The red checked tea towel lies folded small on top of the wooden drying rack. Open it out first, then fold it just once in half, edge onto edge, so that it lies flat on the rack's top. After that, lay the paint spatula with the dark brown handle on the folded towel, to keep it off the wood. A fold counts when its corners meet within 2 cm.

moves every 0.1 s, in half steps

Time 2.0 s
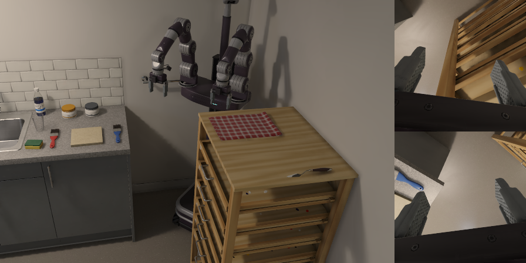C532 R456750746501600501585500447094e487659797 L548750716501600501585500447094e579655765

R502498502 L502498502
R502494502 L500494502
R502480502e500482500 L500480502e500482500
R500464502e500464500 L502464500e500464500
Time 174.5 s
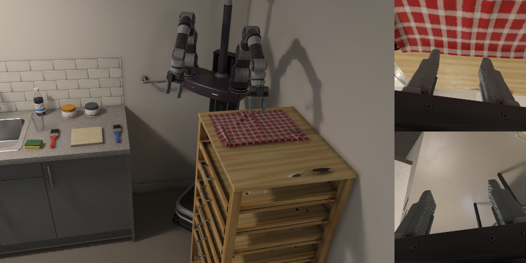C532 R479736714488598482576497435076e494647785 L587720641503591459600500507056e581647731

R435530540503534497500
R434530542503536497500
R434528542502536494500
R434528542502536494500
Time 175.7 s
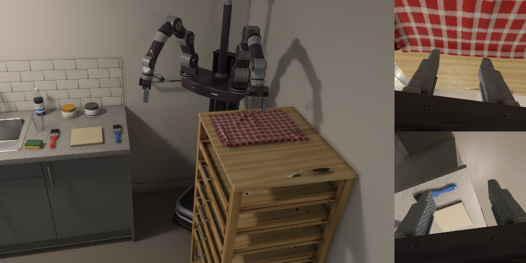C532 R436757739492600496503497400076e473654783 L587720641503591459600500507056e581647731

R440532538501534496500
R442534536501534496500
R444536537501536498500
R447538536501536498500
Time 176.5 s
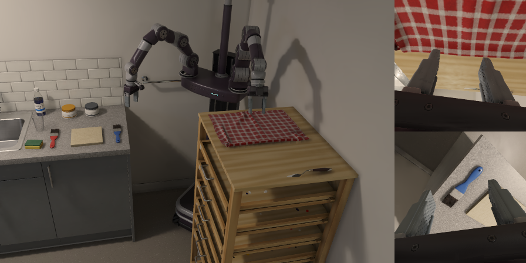C532 R414772753497600501455499411076e453667782 L587720641503591459600500507056e581647731

R457548529500534500500
R459550529498536499500
R462552528497536501500
R464554526499534502503
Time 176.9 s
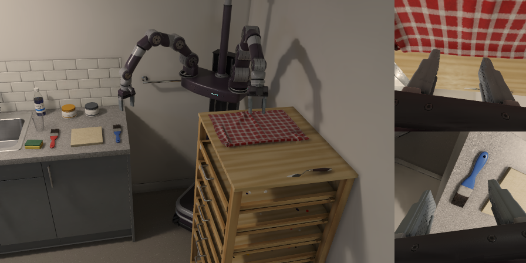C532 R404785759499600501431500427076e444676783 L587720641503591459600500507056e581647731

R464554526500534500500
R464552526498534499500
R464554526497536501500
R464554526497536501500
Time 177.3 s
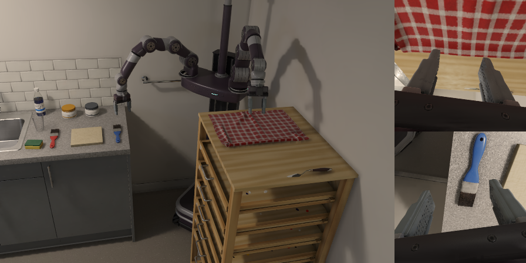C532 R396797765500600501415500448079e436687785 L587720641503591459600500507056e581647731

R465554525499534502500
R465552525499534502500
R469548524497530501500
R475540519497526501500
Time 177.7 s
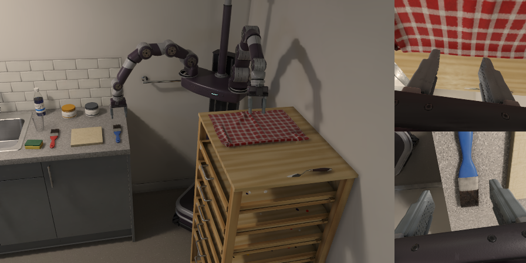C532 R388808770500600500404500471079e430698788 L587720641503591459600500507056e581647731

R486522512499516502500
hold
hold
R503498499
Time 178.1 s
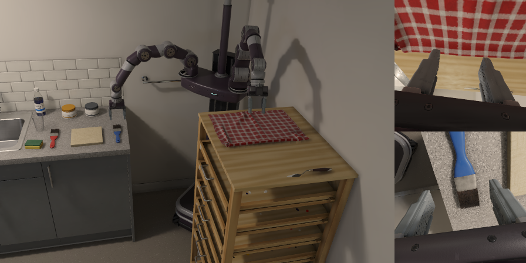C532 R386811771500600500402500478079e429701789 L587719641503591459600500507056e581647731

R502502501
R497516510
R493534521500500500497
R490550531
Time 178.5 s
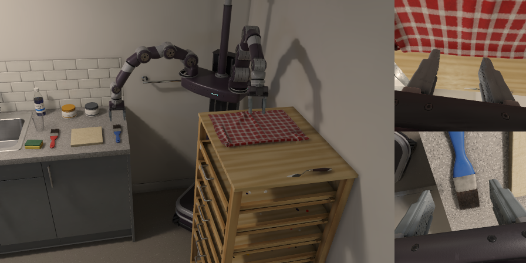C532 R385815773500600500403500478076e428705790 L587720641503591459600500507056e581647731

R489560536500500500500
R489562534
R491558529
R495552517
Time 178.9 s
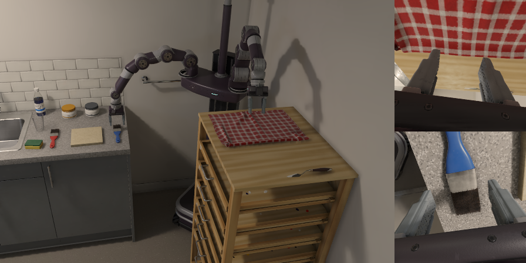C532 R383827779501600500403501478076e425718793 L587719641503591459600500507056e581647731

R499546510
R503540505
R502534501
R502520501
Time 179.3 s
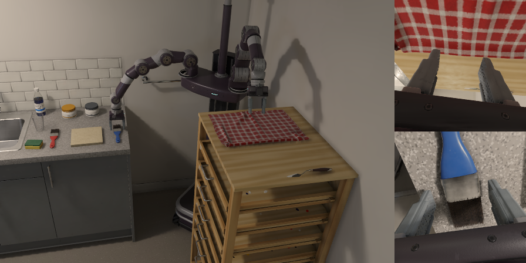C532 R382837781500600500402500478076e425728794 L587719641503591459600500507056e581647731

hold
hold
hold
hold
hold
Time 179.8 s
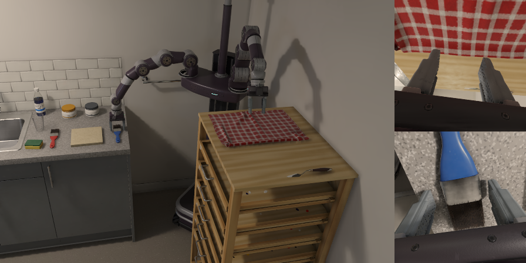C532 R382839781500600500403500478076e425728794 L587719641503591459600500507056e581647731

R503498499
hold
R503498499
hold
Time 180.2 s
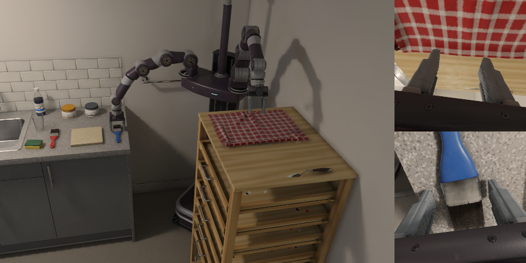C532 R383839780500600500403500478076e425728794 L587720641503591459600500507056e581647731

hold
hold
R501500503
R501504503
R502506501
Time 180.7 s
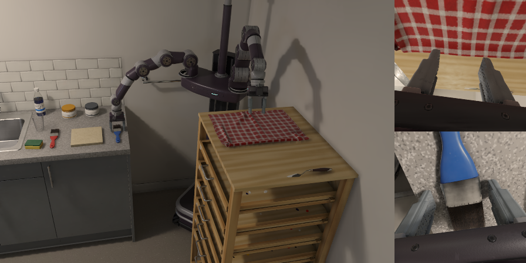C532 R383840780500600500403500478076e425729794 L587719641503591459600500507056e581647731

R502506501
R502506501
R502506501
R502506501
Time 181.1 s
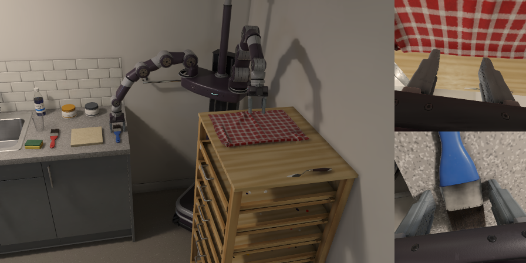C532 R383842780500600500403500478076e426731794 L587719641503591459600500507056e581647731

R502506501
R502498501
hold
hold
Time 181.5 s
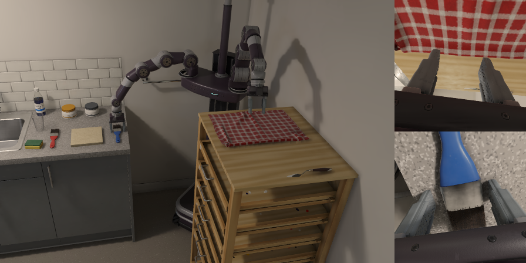C532 R383842780500600500403500478076e426731794 L587720641503591459600500507056e581647731

hold
hold
hold
hold
R501496503500498500493
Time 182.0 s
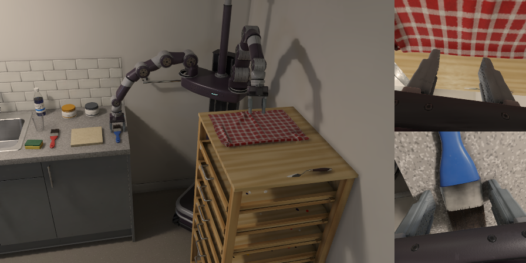C532 R383842780500600500403500478076e426731794 L587719641503591459600500507056e581647731

hold
R501498503500500500493
R502498501
R502498501500500500493
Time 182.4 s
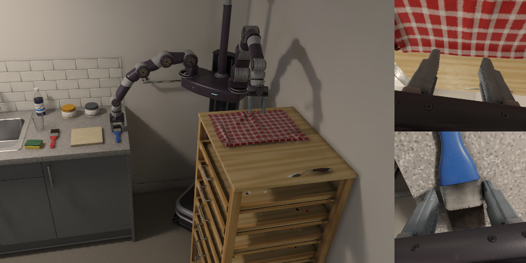C532 R383842780500600500403500477064e426731794 L587719641503591459600500507056e581647731

hold
R502498501500500500493
hold
R502498501500500500493
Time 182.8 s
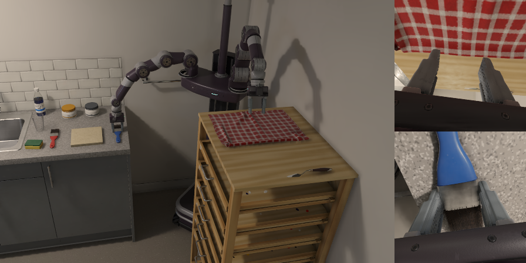C532 R383842780500600500403501477051e426731794 L587719641503591459600500507056e581647731

hold
R501498503499500502493
hold
hold
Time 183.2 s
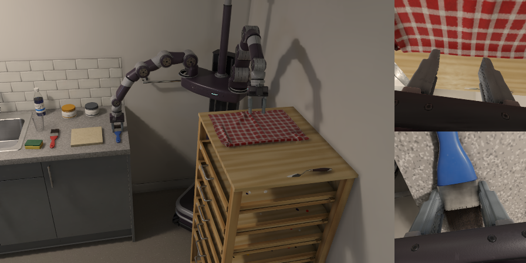C532 R383842780500600500403500477050e426731794 L587720641503591459600500507056e581647731

hold
R502496501
R502492501
R502488501
R502488501
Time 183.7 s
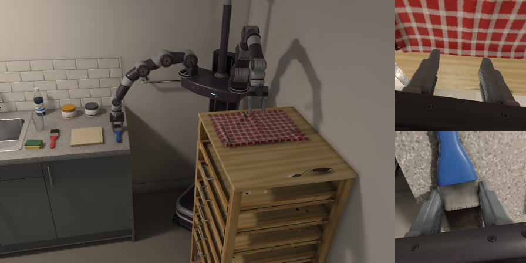C532 R383840780500600500403500477050e425730794 L587719641503591459600500507056e581647731

R502488501
R502488501
R502490501
hold
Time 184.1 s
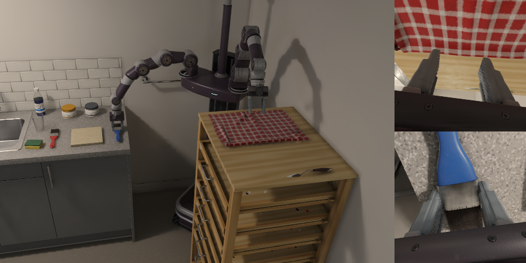C532 R383839780500600500403500477050e425728794 L587719641503591459600500507056e581647731

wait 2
E507500
E529500
E561499
E594497
